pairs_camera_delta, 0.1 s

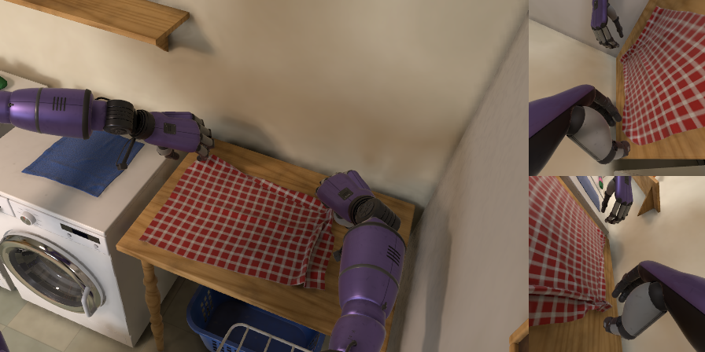R 239 116 1478, 20 34 92, -56 -73 39, 60, tips 26 39 218, 37 125 220, 7 125 219, -22 126 213, -48 129 191. L -269 -74 1608, 0 26 97, -100 4 -1, 60, tips 26 -39 217, 37 -125 219, 7 -125 219, -22 -126 213, -48 -129 191. Camera 1222, 9 -70 -70

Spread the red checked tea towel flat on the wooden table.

R: position x=+0 y=+10 z=-17 rotation rx=-3.4 ry=+1.2 rz=+7.2 thumb thumb_x=+0 thumb_y=+0 thumb_z=+0 little little_x=+0 little_y=+0 little_z=+0 | L: position x=-12 y=+7 z=-15 rotation rx=-4.9 ry=-4.7 rz=-5.4 grip=+1 thumb thumb_x=+0 thumb_y=+1 thumb_z=+0 index index_x=+0 index_y=+0 index_z=+0 middle middle_x=+0 middle_y=+0 middle_z=+0 little little_x=+0 little_y=+0 little_z=+0
